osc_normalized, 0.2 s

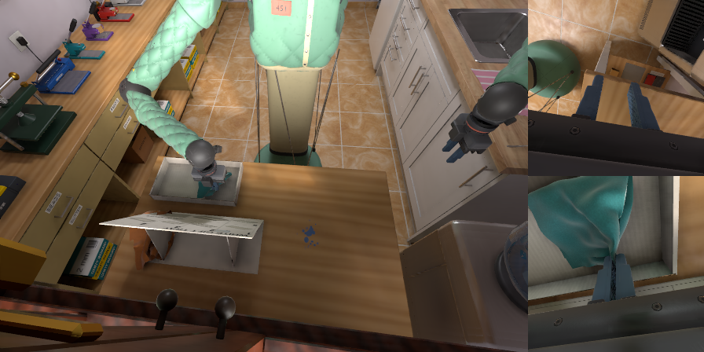R 597 -259 66, 0 0 -100, 0 100 0, 3. L 507 514 228, 0 0 -100, 100 3 0, 33. Base. Camera 1025 19 868, -52 -10 -85, -11 99 -5

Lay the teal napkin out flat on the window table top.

[-0.017, -0.019, 0.066, 0.000, 0.000, 0.000, 0.90, 0.000, 0.000, 0.000, 0.000, 0.000, 0.000, 0.40, 0.000, 0.000, 0.000]
